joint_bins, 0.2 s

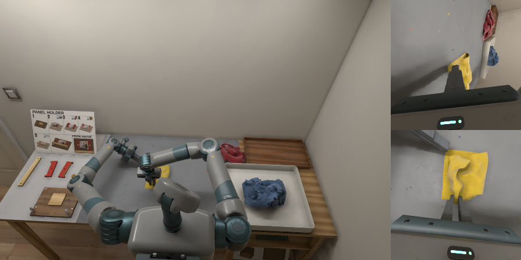R joints 92 -10 -103 93 -99 79 -76, 495 194 43, 17 0 -99, 1 -100 0, 14. L joints 57 46 -59 68 -56 82 11, 643 250 33, -14 -83 -54, 8 -56 83, 0. Torso joints 653. Base. Camera -355 -85 1349, 71 2 -70, 5 -100 2

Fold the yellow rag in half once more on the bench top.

127 129 128 127 130 127 124 14 132 130 125 132 123 128 134 0 128 128 128 128
